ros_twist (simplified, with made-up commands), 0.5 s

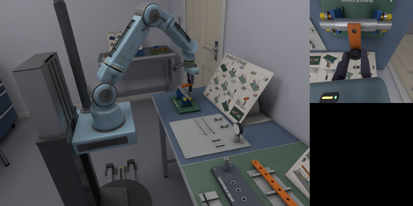R 555 206 148, 0 0 -100, -22 98 0, 29. Base. Camera 165 -891 611, 13 88 -46, 98 -19 -8

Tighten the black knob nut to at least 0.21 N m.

twist: {linear: {x: 0.026, y: -0.010, z: 0.001}, angular: {x: 0.00, y: -0.01, z: -2.11}}
gripper: {position: 0.016}
cmd_vel: {linear: {x: 0.000, y: 0.000}, angular: {z: 0.000}}
